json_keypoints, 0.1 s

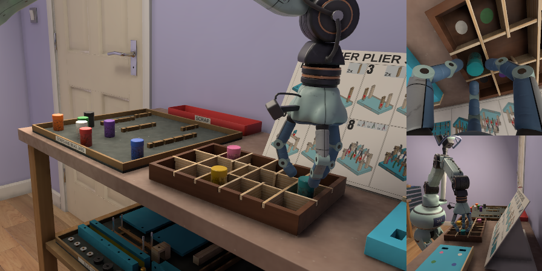R 531 -298 66, 0 0 -100, 50 87 0, 41, tips 0 -28 146, 25 14 146, -25 14 147. Base. Camera 84 -712 280, 48 84 -26, 87 -49 4
{"arm": {"points": [530.8, -297.9, 185.7, 515.4, -324.6, 65.8, 546.1, -271.4, 65.7], "thumb": [0.0, -28.5, 146.2], "index": [24.8, 14.2, 146.1], "middle": [-25.2, 14.4, 146.7]}, "base": [0.0, 0.0, 0.000]}

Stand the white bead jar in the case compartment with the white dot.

{"arm": {"points": [530.0, -298.5, 198.7, 514.4, -325.4, 78.8, 545.3, -271.7, 78.7], "thumb": [0.0, -28.2, 146.2], "index": [24.6, 13.9, 146.0], "middle": [-25.3, 14.5, 146.6]}}
